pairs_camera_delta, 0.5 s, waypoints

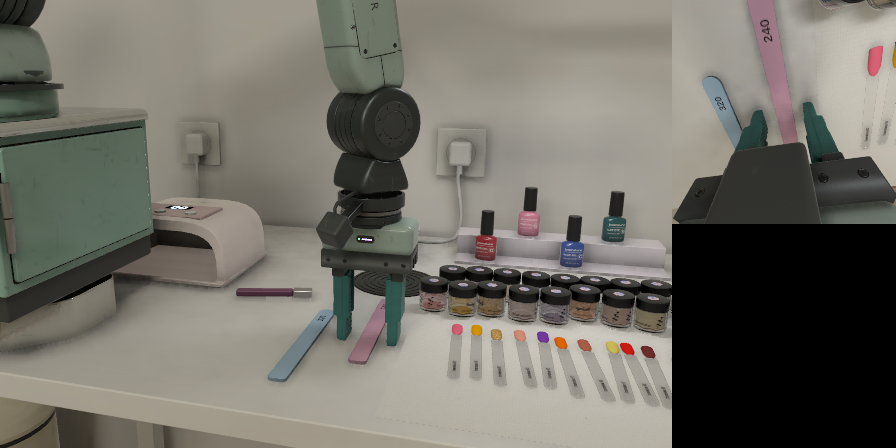R 36 114 662, 0 97 24, 96 7 -25, 44. Camera 282, 0 -97 -24

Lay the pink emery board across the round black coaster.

grip=-43
